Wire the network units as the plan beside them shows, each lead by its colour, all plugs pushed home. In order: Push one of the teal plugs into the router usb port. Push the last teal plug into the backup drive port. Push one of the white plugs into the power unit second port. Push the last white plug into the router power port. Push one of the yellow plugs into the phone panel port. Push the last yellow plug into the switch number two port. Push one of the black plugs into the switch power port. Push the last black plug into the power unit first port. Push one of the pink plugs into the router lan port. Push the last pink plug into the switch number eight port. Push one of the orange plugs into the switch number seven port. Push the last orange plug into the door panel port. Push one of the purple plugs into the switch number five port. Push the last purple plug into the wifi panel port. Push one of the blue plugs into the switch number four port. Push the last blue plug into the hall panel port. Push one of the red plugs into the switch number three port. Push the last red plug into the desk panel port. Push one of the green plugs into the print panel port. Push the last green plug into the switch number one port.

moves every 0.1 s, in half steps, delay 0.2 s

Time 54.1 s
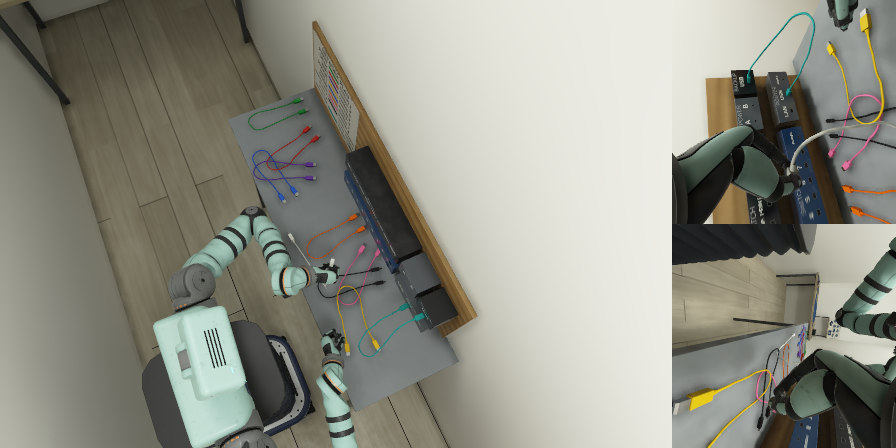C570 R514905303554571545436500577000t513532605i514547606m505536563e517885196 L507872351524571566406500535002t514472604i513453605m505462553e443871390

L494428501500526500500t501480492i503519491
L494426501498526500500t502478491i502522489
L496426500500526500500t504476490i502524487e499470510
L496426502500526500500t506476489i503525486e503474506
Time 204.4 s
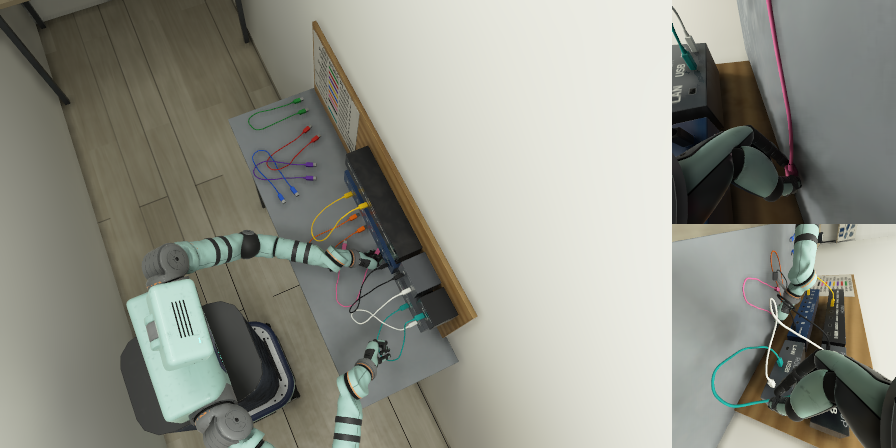C570 R548886290570571503495500600000t513532604i513547606m506536562e504849194 L546928379543563565416500555002t512472604i513451606m506463560e436893375

Lm500500497
Lt503477490i505525488
L494498501t503480492i505523490m500500497
L483484492500502500500t502481492i504522490
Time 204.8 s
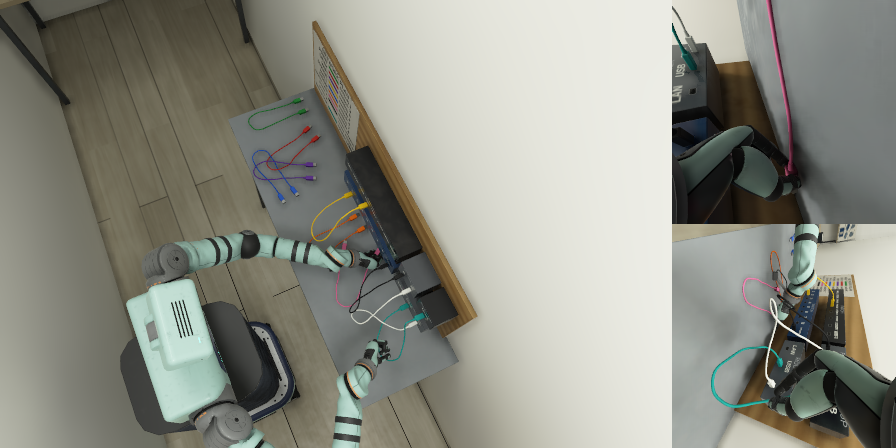C570 R548886290570571503495500600000t513532604i513547606m506536562e504849194 L546928379543563565416500555002t512472604i513451606m506463556e436893375

L468468481500504500500t502482493i504521491m500500498
L449460469498508500500t502484494i503518492m500499498
L435458456498512500500t502482494i503519492
L429450453496516502500
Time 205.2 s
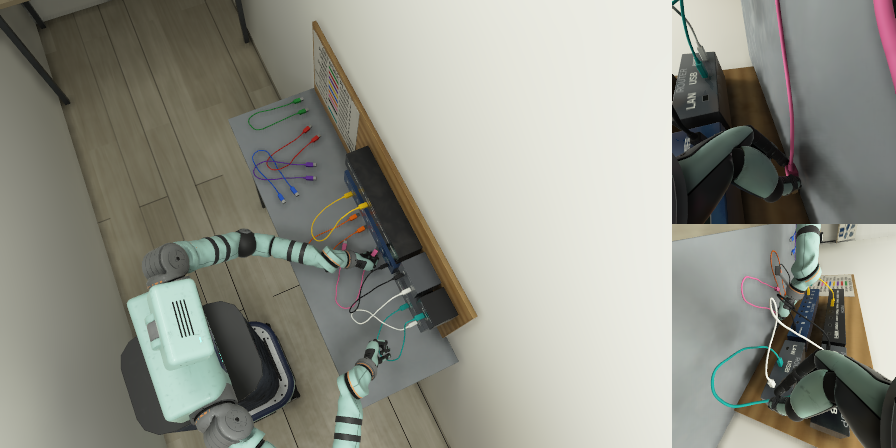C570 R548886290570571503495500600000t513532604i513547606m506536562e504849194 L540923374545563563418500558003t512473604i514451606m506463554e430896378

L427440453494522505500t503480493i502521491
L425434453493526507500t504480492
L425430453493528509500
L429428451495526509500t506481493i502519491
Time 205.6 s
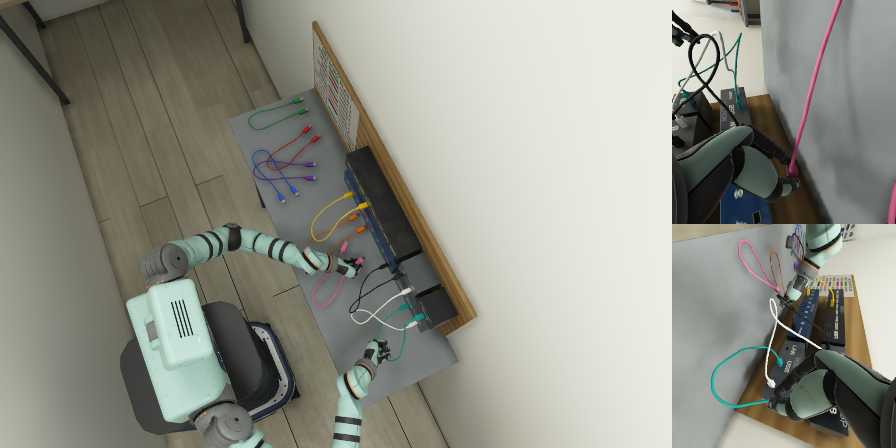C570 R548886290570571503495500600000t513532604i513547606m506536562e504849194 L524911364552567553428501570003t511472604i515451606m506462553e420898385

L432428447495524507500t506482494i503519492
L432430441496522504500t505483494i503518492
L433432437498520502500
L446436427500520500500
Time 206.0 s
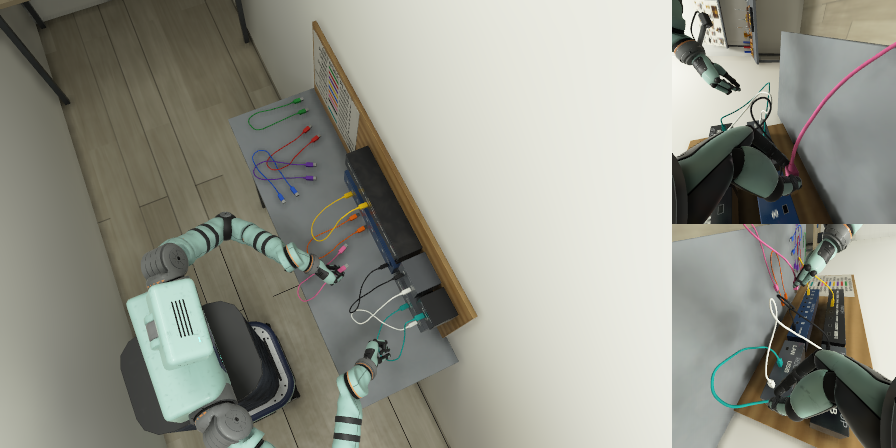C570 R548886290570571503495500600000t513532604i513547606m506536562e504849194 L509896352558570541442500581003t514473605i513451606m506462553e417894392

L461442418502518498500t501481493i503519492e543488484
L482454407504516496500t502479492i504520491e559494464
L506464403505516493500t501481493i502519492e570492453
L533472410505514493500t502488496i499513495e571488446
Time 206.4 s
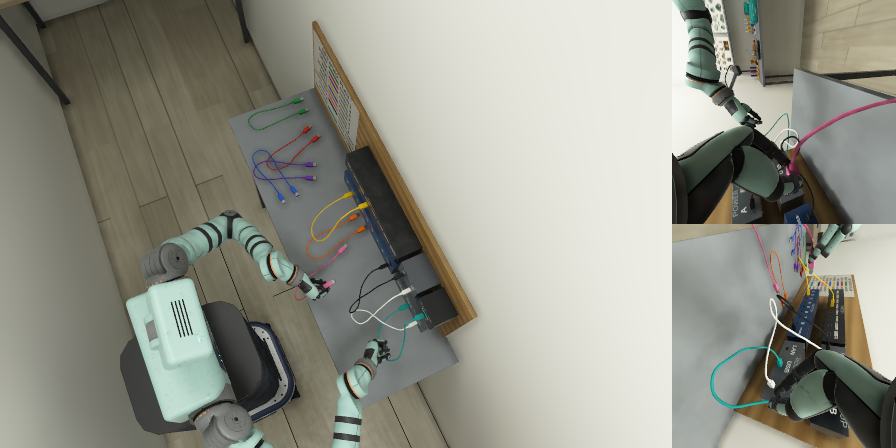C570 R548886290571571503495500600000t513532604i513547606m506536562e504849194 L502884331565568534455500589003t513473604i515451606m506462553e425891389

L557480428503510494500t502489497i501511496
L573488464504508496500t502487496i501514495
L583496502t502484495i502516494
L581506526t502482493i503517493
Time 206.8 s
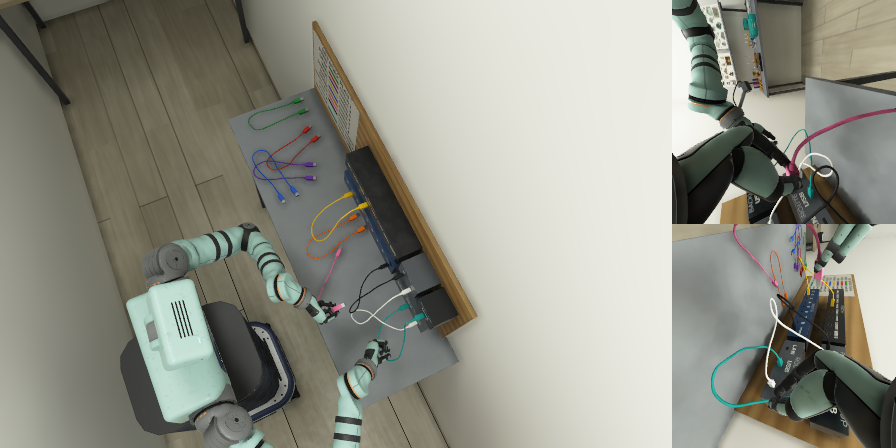C570 R548886290570571503495500600000t513532604i513547606m506536562e504849194 L513881318570565531461498592004t514474605i513451606m506462553e439887379

L574514535t502480493i503519492
L566520535t502478492i504521491
L560526532i503522490
L551534531t504479492
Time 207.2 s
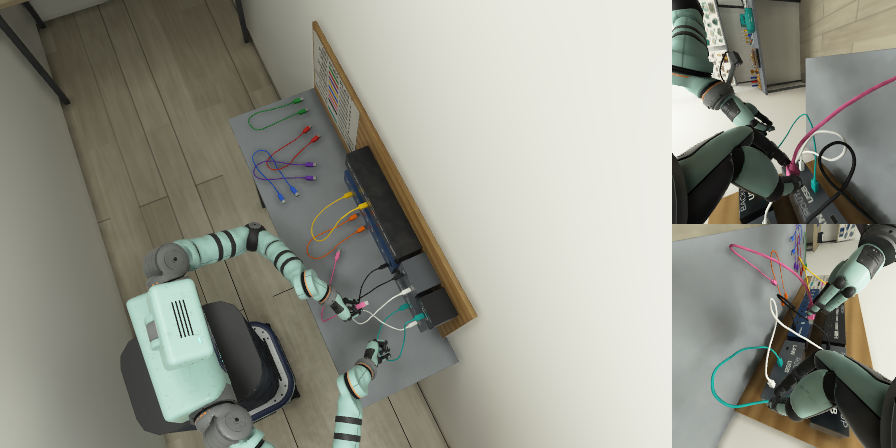C570 R548886290570571503495500600000t513532604i513547606m506536562e504849194 L530884324570565531461498592003t513472604i518451606m506462553e443883378

L543538532500500496500t505480492i503521490
L538540532t504481492i503520491
L536540533t501481493i504521491
L533540531
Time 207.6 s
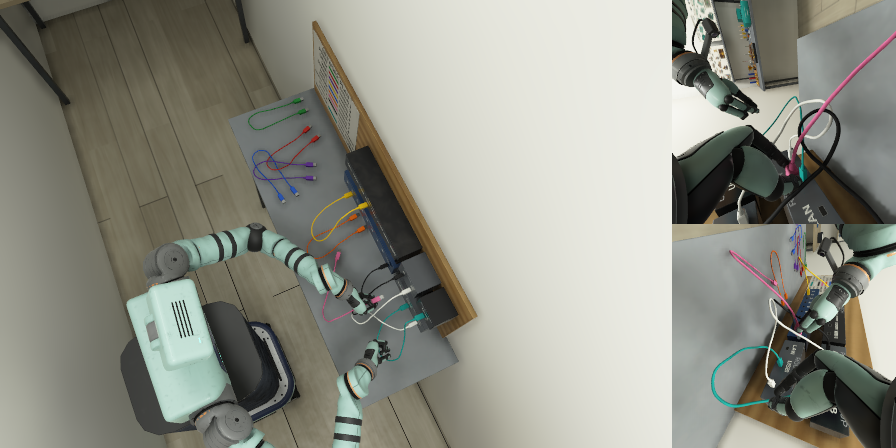C570 R548886290570571503495500600000t513532604i513547606m506536562e504849194 L541892330571564531461498592003t514473605i513451606m506462553e444883377

L529536527t501479492i502522490
L529520523
L528506519
L517500510
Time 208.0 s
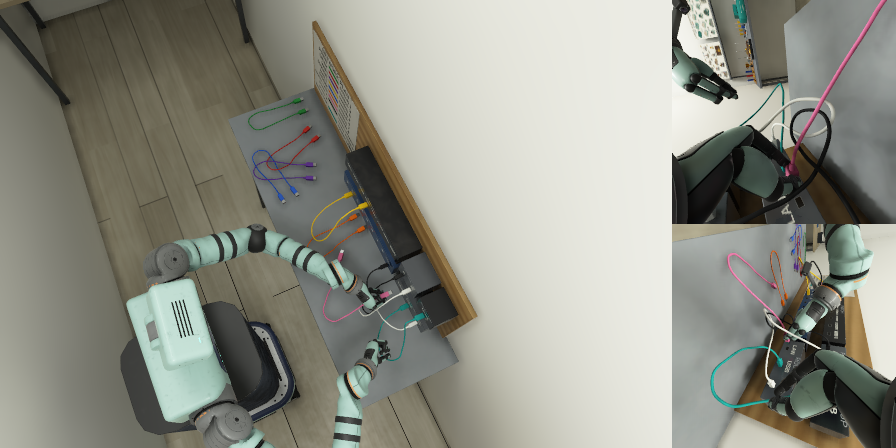C570 R548886290570571503495500600000t513532604i513547606m506536562e504849194 L549900336571564531461498592003t513473604i513451606m506462553e445881376

Lt501486495i503516494
Lt501491498i502511497
L496496502
hold
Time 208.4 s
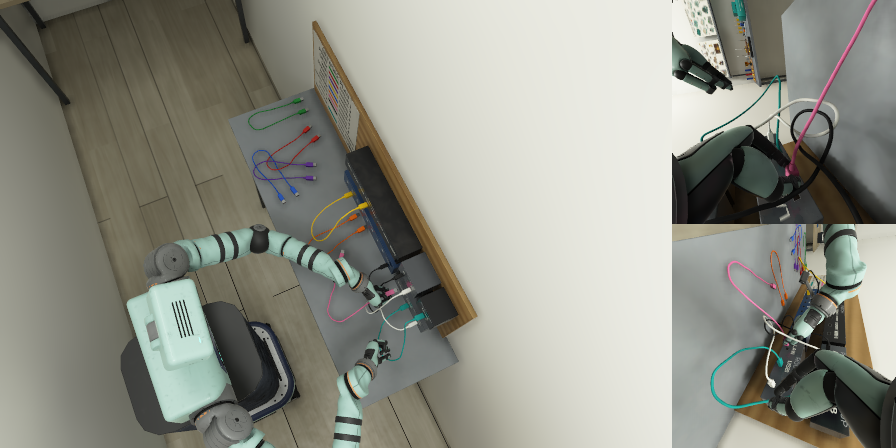C570 R548886290570571503495500600000t513532604i513547606m506536562e504849194 L551901337571564531461499592004t513473604i514451606m506462553e447880375

hold
L500498502494498503500t501491498i501509497m500500501
L500498504488496505500t501492498i501508497
L500496504486496505500i501508498m500501502
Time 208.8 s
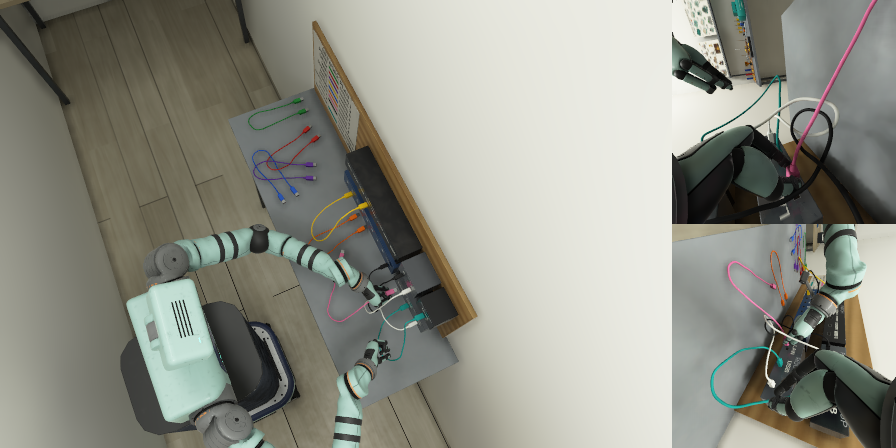C570 R548886290570571503495500600000t513532604i513547606m506536562e504849194 L551901337570565530461500592005t512474605i514451606m506462553e447880375

L502496504486498503500t501492498i501507498m500501503
L507498505490498503500
L509498507
L507498505498500500500
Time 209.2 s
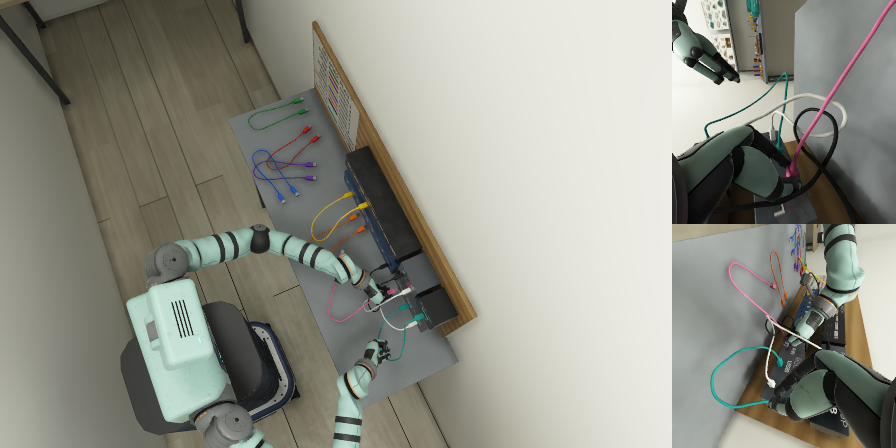C570 R548886290570571503495500600000t513532604i513547606m506536562e504849194 L553901338567570526458507591004t512474605i514451606m506463556e448879375

L504496504
L502496504
hold
hold
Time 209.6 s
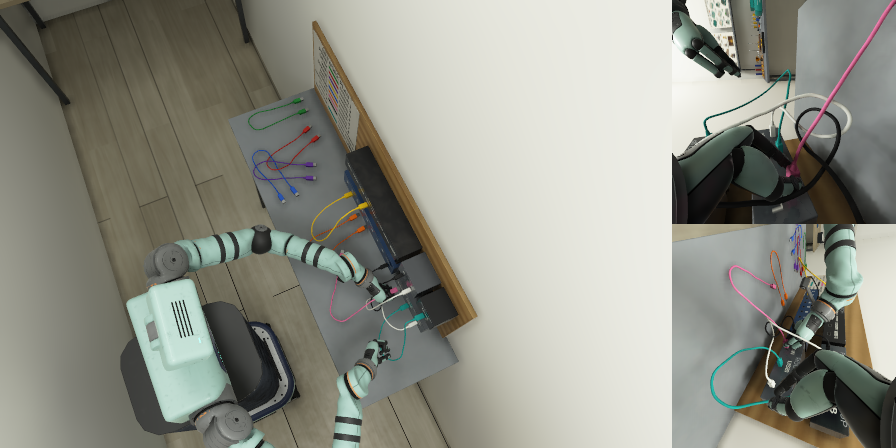C570 R548886290571571503495500600000t513532604i513547606m506536562e504849194 L554901338567570525459507591004t513474605i514451606m506463556e449878374

L505498506t500489497i501511496m500500501
L511498509t501481493i503519492
L513498511t502471488i505528486m500500499
L515498512t504465483i508534480
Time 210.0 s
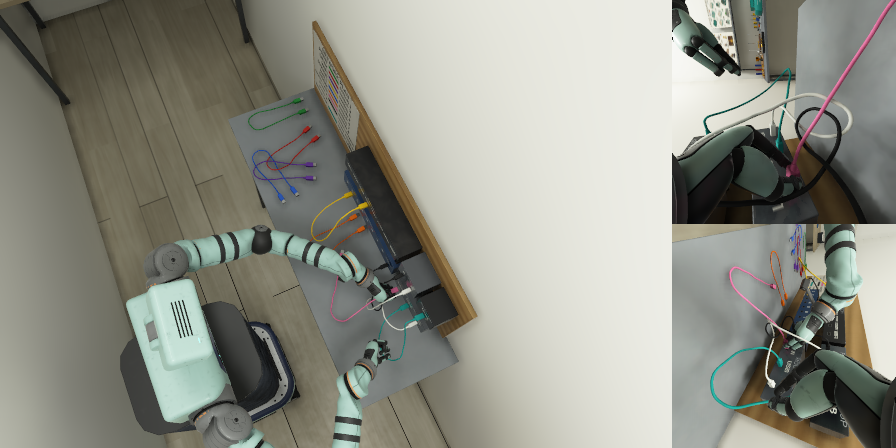C570 R548886290571571503495500600000t513532604i513547606m506536562e504849194 L556901339567570525459507591003t513474605i513452606m506463557e450877374

L517498512i507534480m500500498
L517500512m500500498
Lt502465482
hold
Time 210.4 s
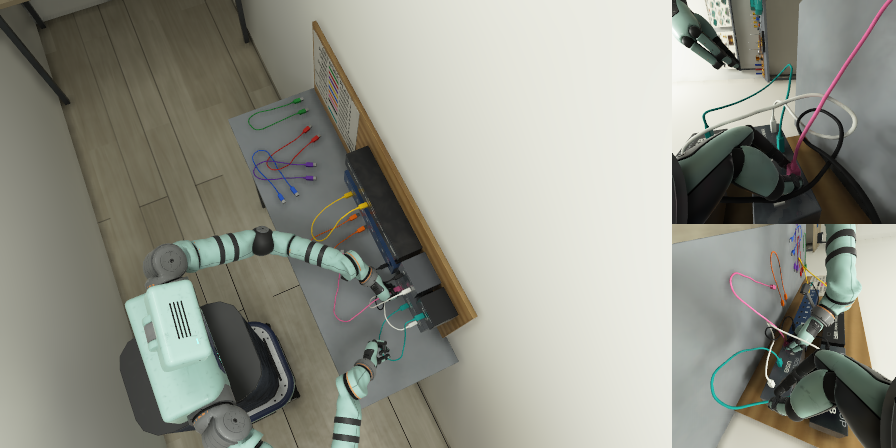C570 R547886290571571503495500600000t513532604i513547606m506536562e504849195 L557900340567570525459507591003t516474605i514453606m506463555e451875372

L503502506t502465482m500499498
L494502503
L494500503
hold
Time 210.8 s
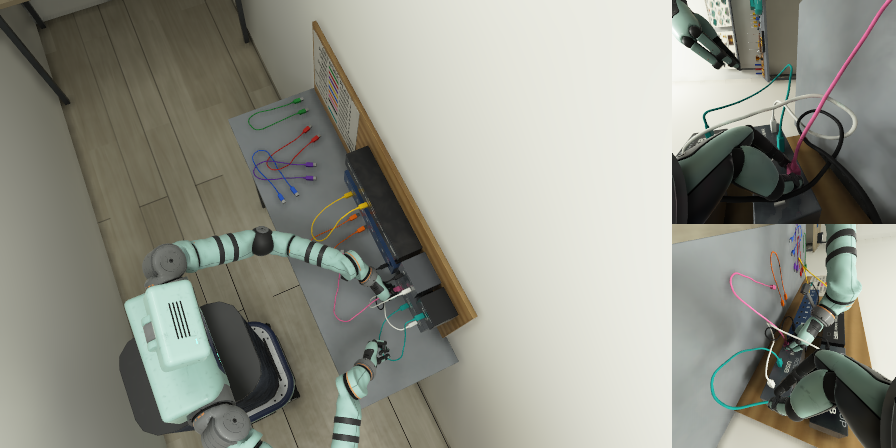C570 R548886290570571503495500600000t513532604i513547606m506536562e504849195 L557901340567570525459507591003t514473605i514452606m506462553e451876373

hold
hold
hold
hold
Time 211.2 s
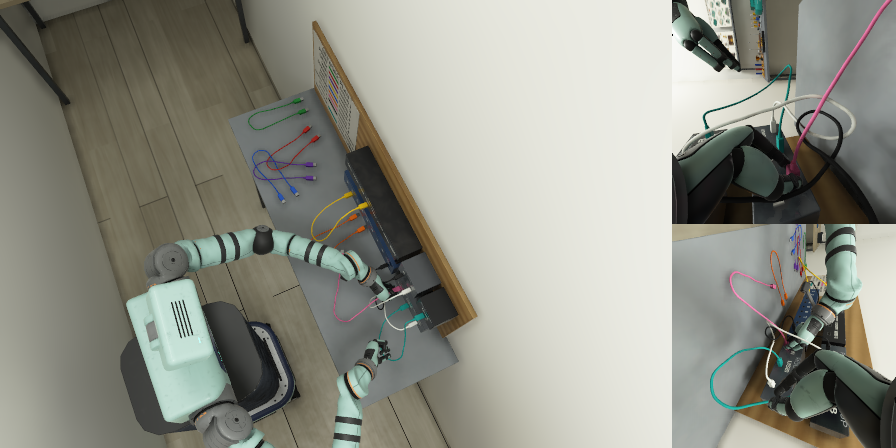C570 R548886290571571503495500600000t513532604i513547606m506536562e504849194 L557901340567570525459507591003t514473605i514452606m506462553e450876373

Lt503468485i506531482m500500501
Lt501482493i503516492m499500503
L498498504t499500498i500497498m499501507
Lt499506499i499490499
Lt498507500i495490499m500500505
Lt498507501i496491500m500500504
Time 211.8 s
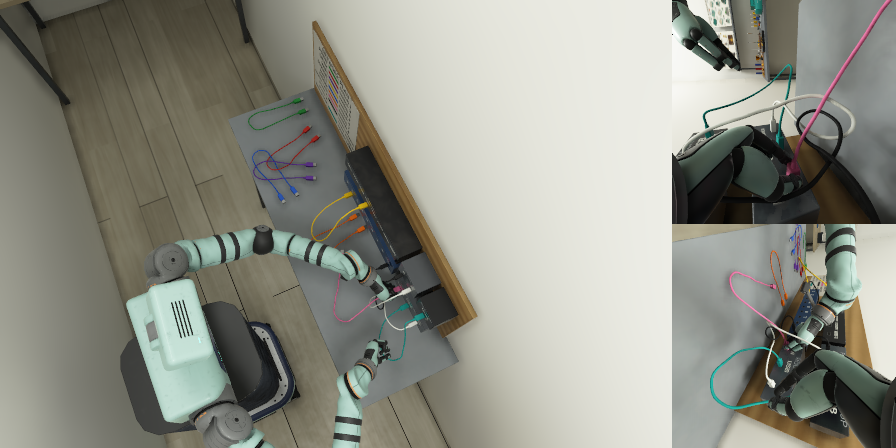C570 R548886290570571503495500600000t513532604i513547606m506536562e504849194 L557901340567570525459507591006t514474604i515448605m505463558e450876373

Lt499505500i498497500
Li500501500
L496498502t500502500
hold
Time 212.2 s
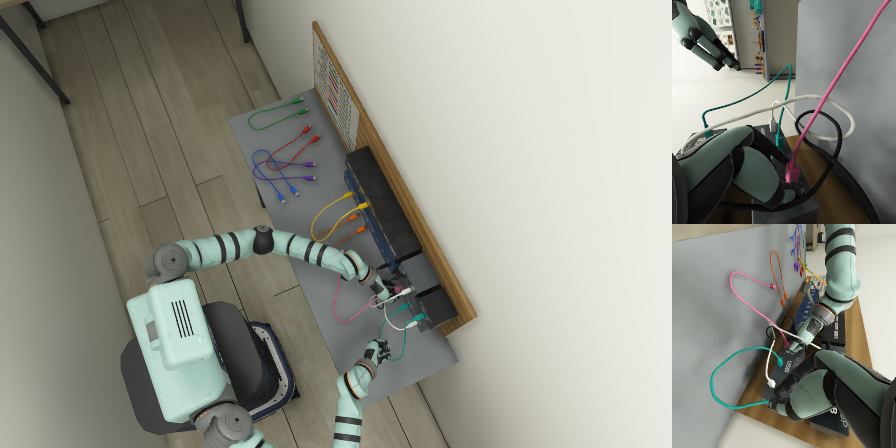C570 R548886290570571503495500600000t513532604i513547606m506536562e504849194 L557901340567570525459507591016t512481604i512441605m505463562e450876373

L490488501
L484474498t500499500
L475466493t501495500i500504500
L466468485
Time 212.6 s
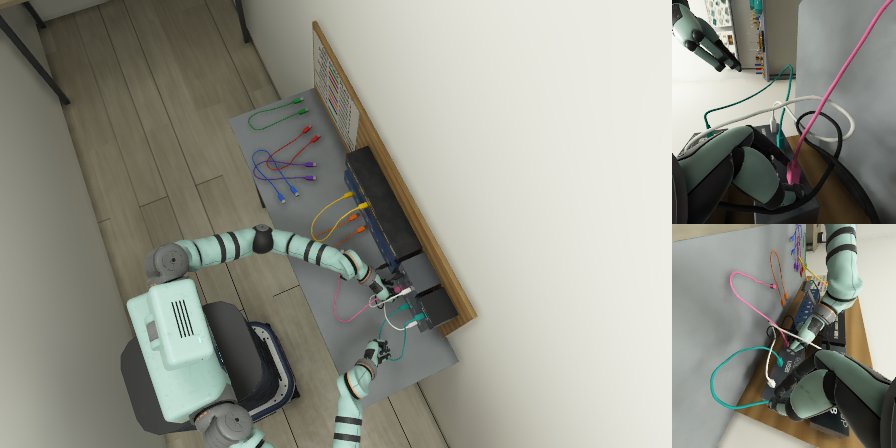C570 R548886290570571503495500600000t513532604i513547606m506536562e504849194 L556899340567570525458507591016t512482604i513442605m505463562e449876375

L460472480t500495500i500504500
L457474476t500496500i500504500e487516507
L449466471t500496500i500504500e487516507
L440456464t500496500i500505500
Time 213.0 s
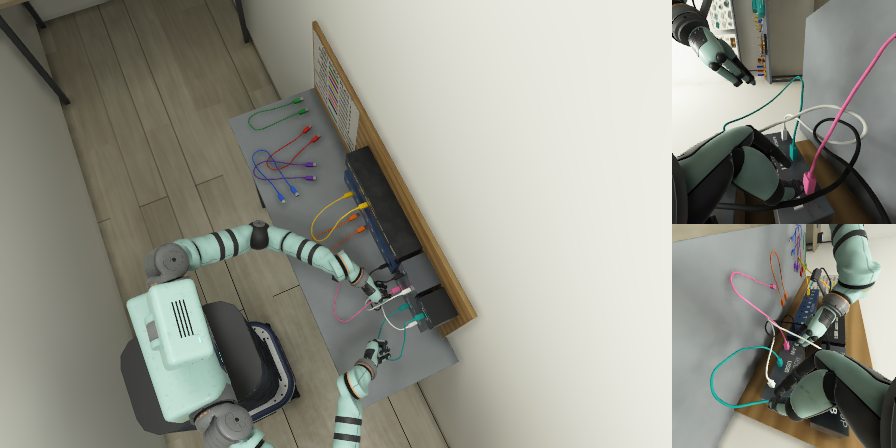C570 R548886290570571503495500600000t513532604i513547606m506536562e504849194 L546892335567570525458507591008t513476604i513447605m505463562e446879378

L427450459t500496500i501505500
L414456461t500496500
L405466472500494502500t500496500
L402480486502486504500t500497499i500503499
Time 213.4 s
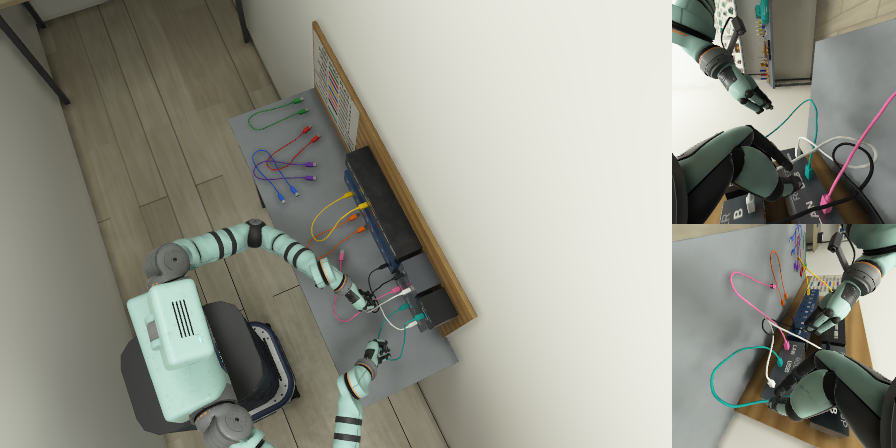C570 R548886290570571503495500600000t513532604i513547606m506536562e504849194 L532883327567570525458507591001t513472604i514452605m505463562e442881381

L410492503502476504500t501489496i502512495m500500498e474526503
L424500520505468506500t500498499i500502499m501500500e478528496
L437508531505464506500t501492498i501507498m500500499
L447516536505462506500t501485494i502513494m500500497
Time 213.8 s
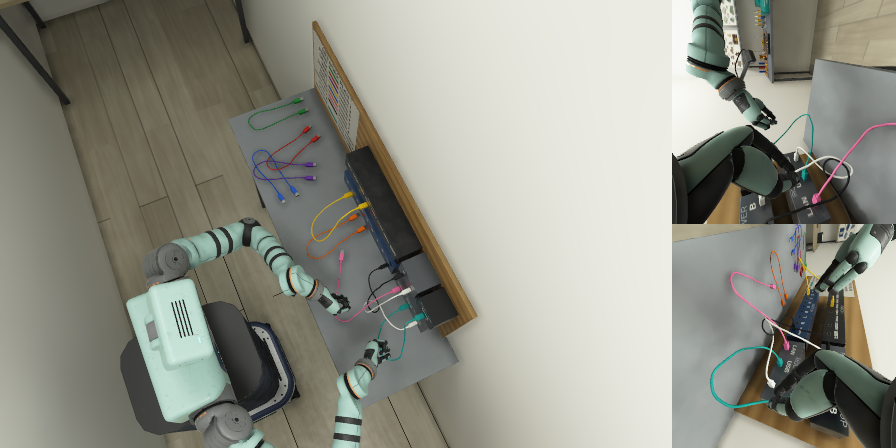C570 R548886290571571503495500600000t513532604i513547606m506536562e504849194 L513881328561570537444505583000t513466603i515457604m505463561e437887382

L458524541505462506500t503479490i504520489m500500497
L472534543502462504500t499503502i499496502m500500502
L485544546502462502500t501499500i500502500m500500503
L497552551502462502500t500503502i499496502
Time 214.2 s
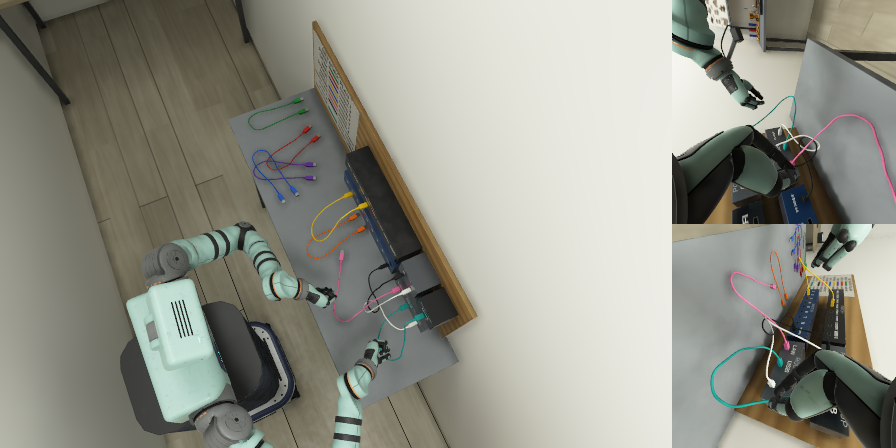C570 R548886290570571503495500600000t513532604i513547606m506536562e504849194 L504887337546571554423501564000t512465603i514457604m505463559e431893381

L503558552500462502500m500500501
L506560554500464500500
L512560557500466500500t500506500i499494500
L522558562500468500500t500511500i499489500
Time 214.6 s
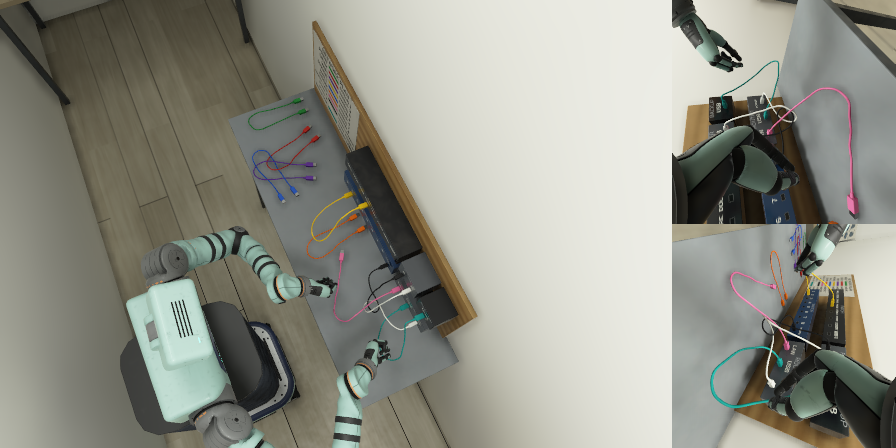C570 R548886290570571503495500600000t513532604i513547606m506536562e504849194 L505900349528571564408501540000t512468605i513454606m505463562e425898379

L529556565502472500500t500513500i499488500
L533552565502476500500i500491500e505488514
L532546557500480500500
L527536549500486498500
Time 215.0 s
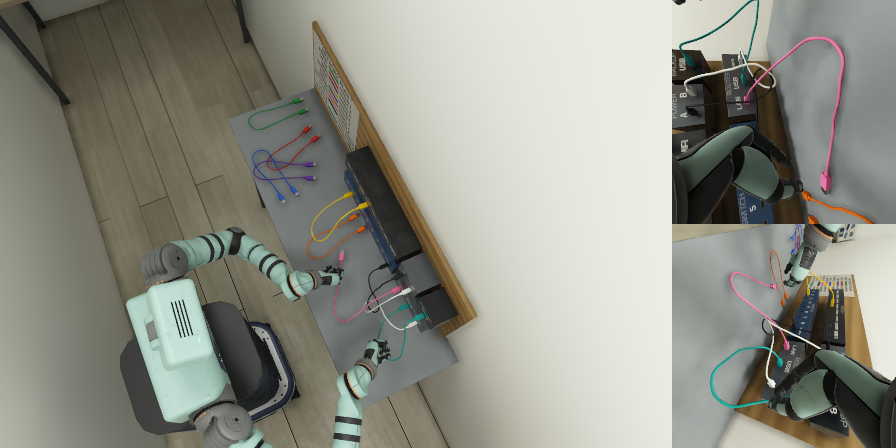C570 R548886290570571503495500600000t513532604i513547606m506536562e504849194 L511913363513571570402500519014t512479605i513443606m505463562e425898380

L517522532500490498500
L505508514
hold
hold
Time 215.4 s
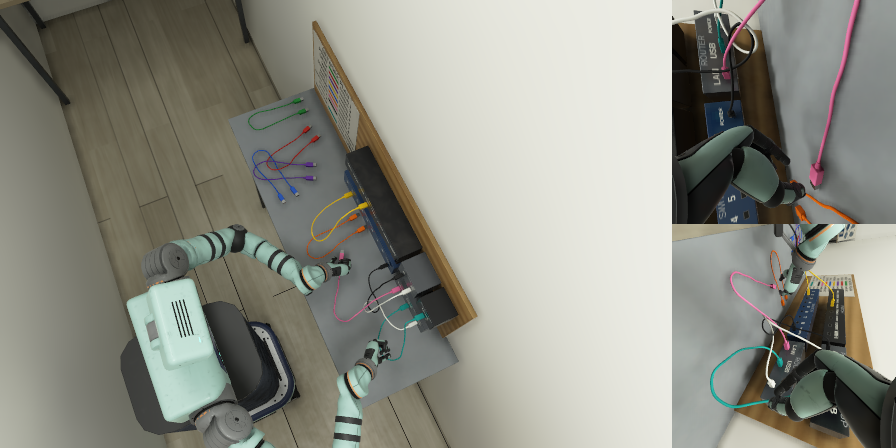C570 R548886290570571503495500600000t513532604i513547606m506536562e504849194 L515918370508571570401501510016t512481605i513441606m505463562e426897381

hold
L499512506
L499526512
L497530512
L495528511t501495500i500505500
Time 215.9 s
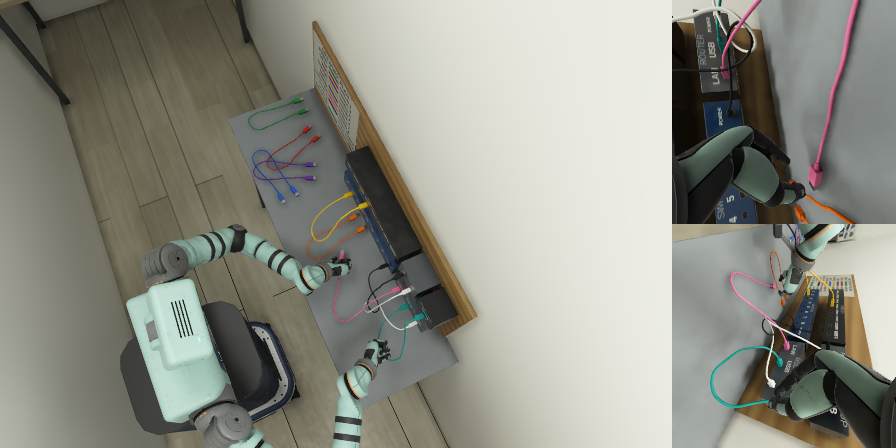C570 R548886290570571503495500600000t513532604i513547606m506536562e504849194 L515922371508571570401501511016t512481605i513441606m505463562e425897382

L495524509t501493500i500507500
L497518508
L498510504t500494500i500507500
Lt500495500i501506500
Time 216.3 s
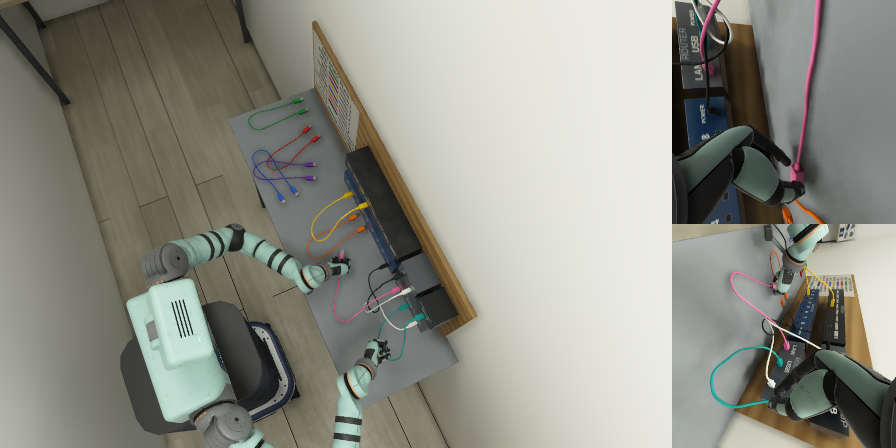C570 R548886290570571503495500600000t513532604i513547606m506536562e504849194 L515927373508571570401501511009t513477605i513446606m505463562e424898382

Lt500494500
Lt501495498i502508497
Lt502486495i503517493m500500498
Lt502481492i504522490m500500497
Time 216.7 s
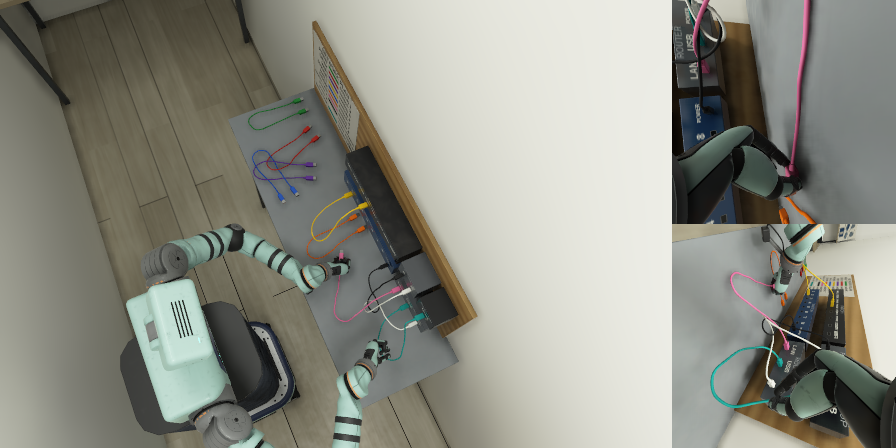C570 R548886290571571503495500600000t513532604i513547606m506536562e504849194 L515928373508571570401501511004t512473605i513448607m505463562e424898382

Lt502480492i504522491
Lt503475489i505526488m500500497
Li505527487
Lm500500497
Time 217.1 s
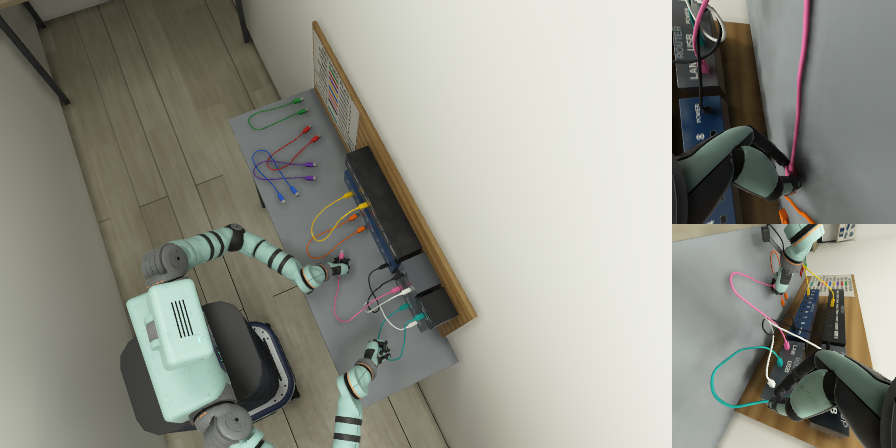C570 R548886290570571503495500600000t513532604i513547606m506536562e504849194 L515928373508571570401501511002t512472604i513450606m505463560e424898382

Li505526487
Lt503477490i505525488m500500497
R494496505 L496496500t502479491i504523489
R480492516500502500500 L496480496t502480492i504522490m500500498
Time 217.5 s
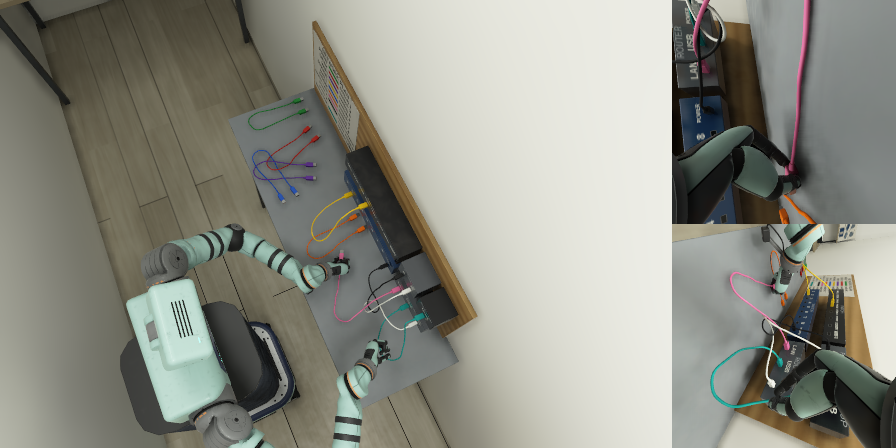C570 R548886290570571503495500600000t513532604i513547606m506536562e504849194 L515928373508571570401501511002t512471604i513450606m505463557e424898382

R463486532500504500500 L495458490t502484494i503519492m500500498e510494499
R449478550500506500500 L494432481t502490497i502512496m500500498e517492494
R440472562500508500500 L495414472t502492497i498510496m500499498e523492488
R437472567500510500500 L498410478500510500500t505490497i494512495
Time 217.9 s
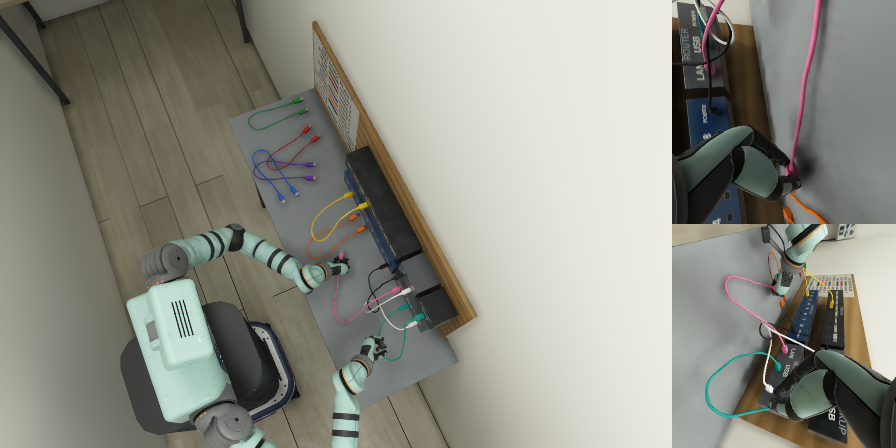C570 R543884295570571502497500600000t513532604i513547606m506536562e507851200 L515922372508571570401501511001t511471604i521452606m505463554e425897382

R438472565500508500500 L501416488500520500500t506486496i498515494
R447476552500506500500 L501444494500528500500t506480493i502519492
R458482537500506500500 L503472492500536500500t504481493i503517493
R476488519 L505486489500538498500t503479492i504519492
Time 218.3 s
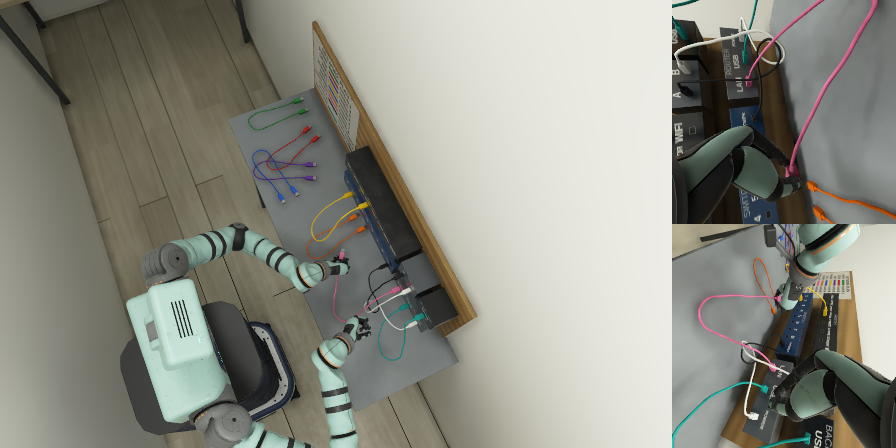C570 R530879308570571498503500600000t513532604i513547606m506536562e514854216 L515904367516571569402501521004t513473604i513451606m505462552e427893384

L503488490500538498500t502477491i502522490
L503490490500538500500t503475489i503525488
L505490491500538498500i505525488
L505488493498538498500
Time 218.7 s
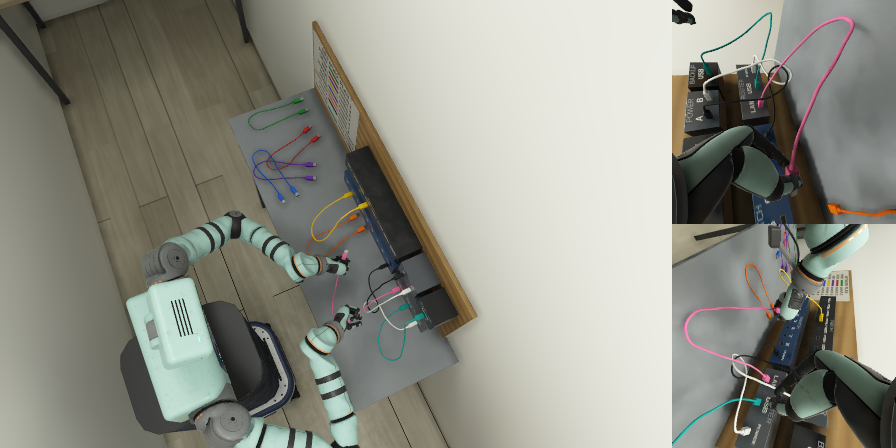C570 R526878312570571496506500600000t513532604i513547606m506536562e515855220 L517901365535570562412501548003t514472604i513451606m506462552e424887393

L505488491498540500500i505524488
L505488491500540500500t502477490
L505488491498538498500i505523489
L505490491498538498500t502478491
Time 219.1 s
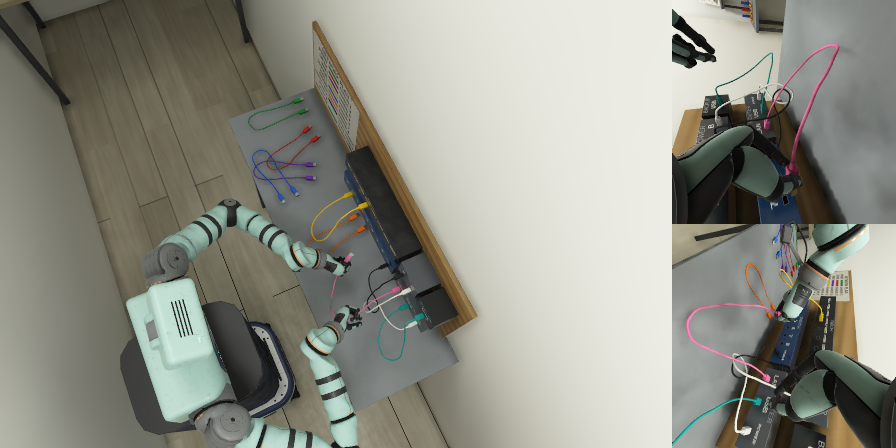C570 R526878312570571496506500600000t513532604i513547606m506536562e515855220 L518899362551570549430501571003t514472604i513451606m506462552e421880401

L509492493500538500500
L526500503500534500500t501479491i504522490
L546506513498528500500
L556510520498516500500
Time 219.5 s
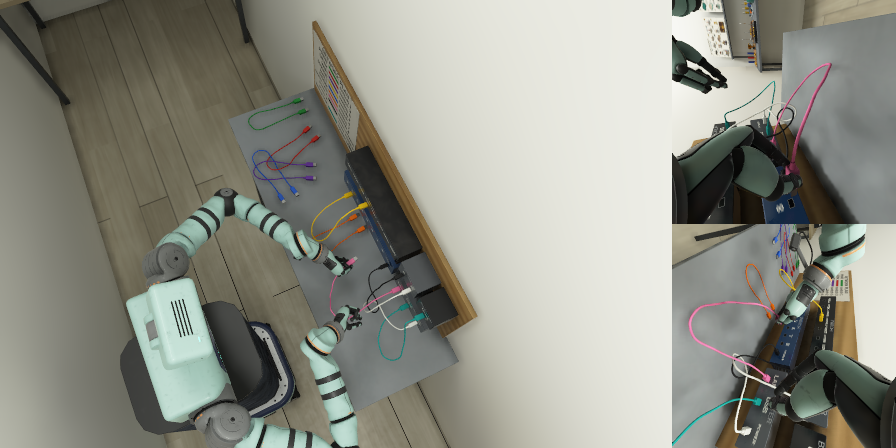C570 R526878312570571496506500600000t513532604i513547606m506536562e515855220 L521898360563570533452502588003t514472604i513451606m506462552e422872405

L559510524500506498500
L549506523
L536500516500500500500
R496496498 L519498508
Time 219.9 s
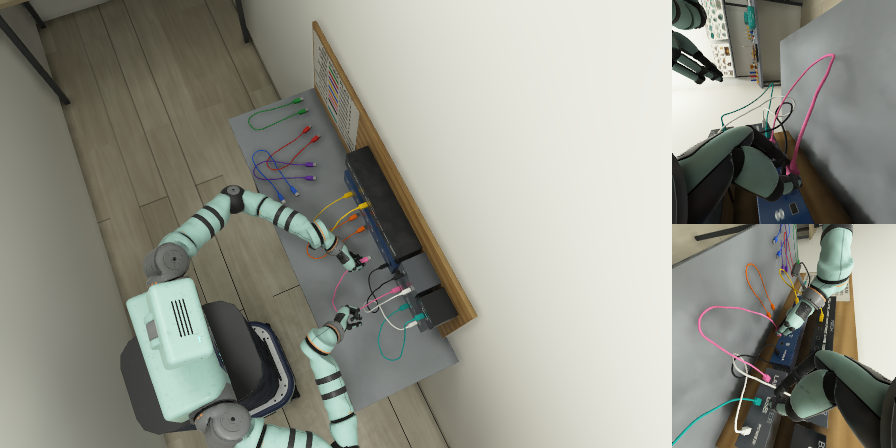C570 R527878312570571496506500600000t513532604i513547606m506536562e515855220 L534900365567570526462503592003t514472604i514451606m506462552e430868402

Lt502481493i503519492
Lt501488496i501513495
Lt500490497i502511496
hold
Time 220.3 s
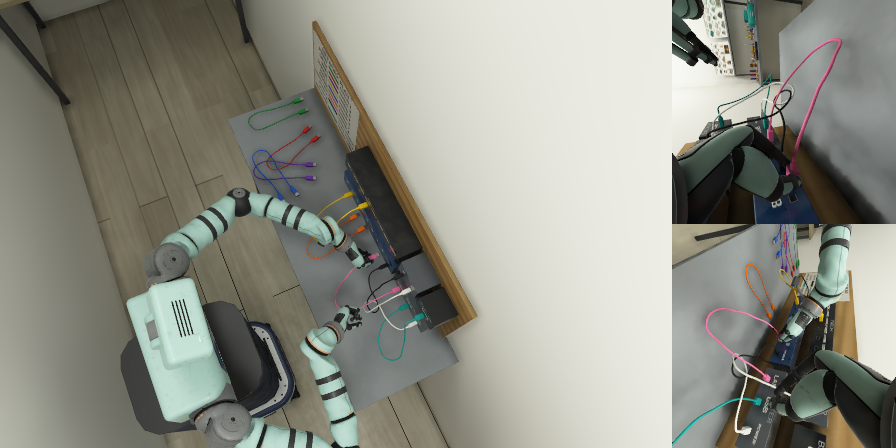C570 R526878312570571496506500600000t513532604i513547606m506536562e515854220 L537901367567570525462503592003t514472604i513451606m506462552e432867401

hold
Lt501488496i502512496
Lt501487496i502513496
R498498498
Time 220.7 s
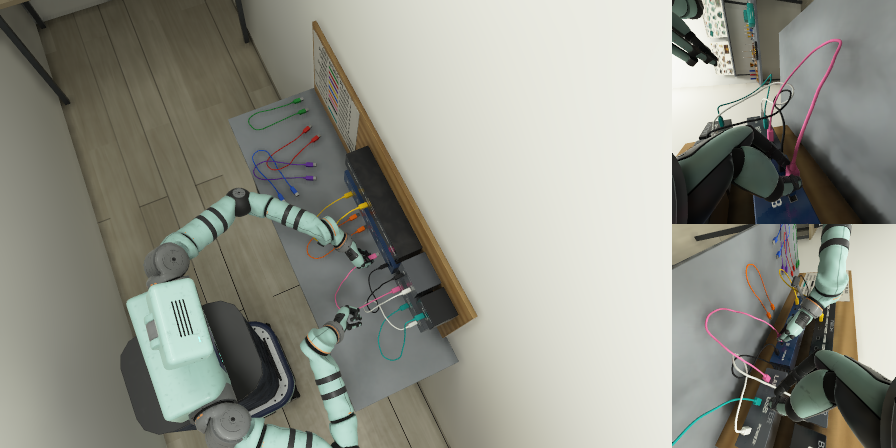C570 R526878312570571496506500600000t513532604i513547606m506536562e515854220 L537901367567570526462503592004t513473604i513450606m506462552e432867401

Li502513495
hold
hold
L502496502499500506500
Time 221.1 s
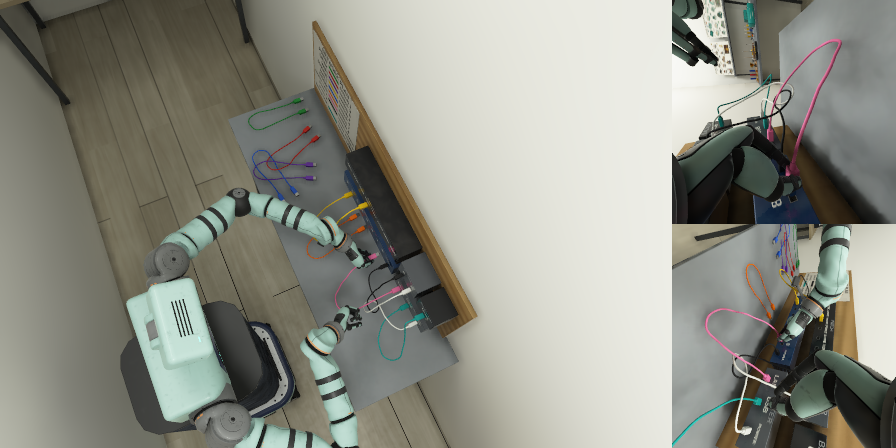C570 R526878312570571496506500600000t513532604i513547606m506536562e515855220 L537901367567570526462503592004t513473604i513451606m506462552e432867401

L507494505497502510500
L509494505497502508500
L508496503497500506500
L509496505
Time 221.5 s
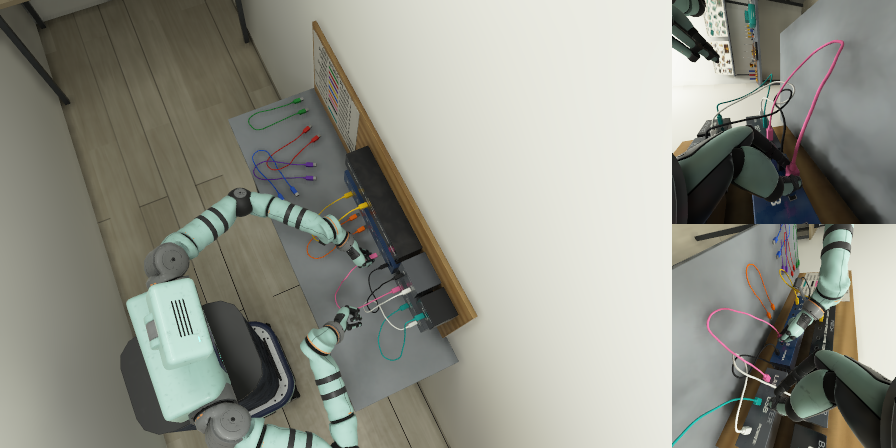C570 R526878312570571496506500600000t513532604i513547606m506536562e515855220 L539901368563573524462502593004t513473604i513451606m506462552e434865400

L507496505
L502496504
Lt500486495i503514495
Lt500483494i503517493
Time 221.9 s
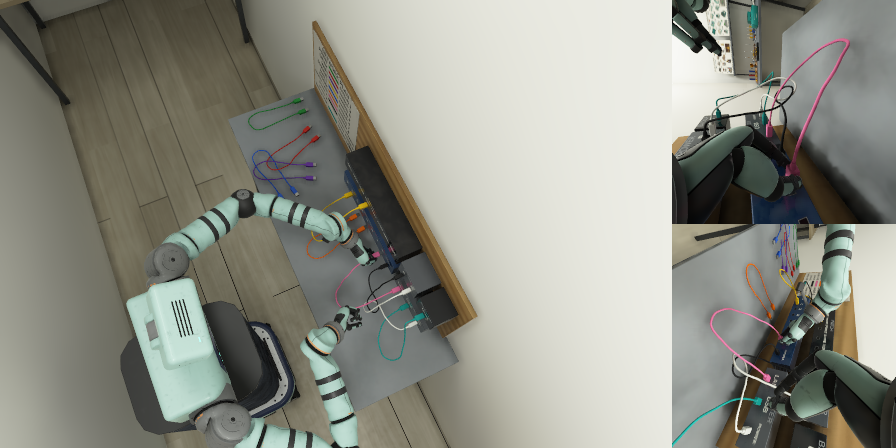C570 R526878312570571496506500600000t513532604i513547606m506536562e515855220 L540900369562575523462502593004t514473604i513451606m506462552e436865399

L502498500t500481493i503519492
Lt501478491i504522490
Lt501476490i503524488
Lt502474488i502526486
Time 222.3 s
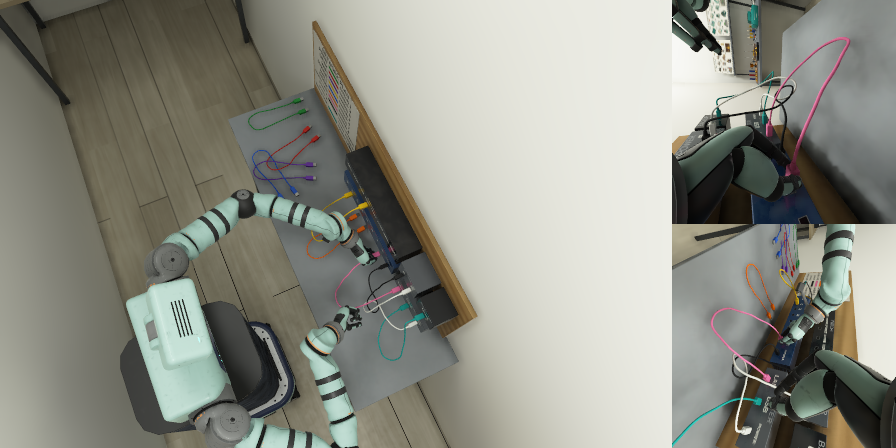C570 R526878312570571496506500600000t513532604i513547606m506536562e515855220 L541900369562575523462502593003t514472604i517451606m506462552e436865398

hold
hold
Li505526487
hold
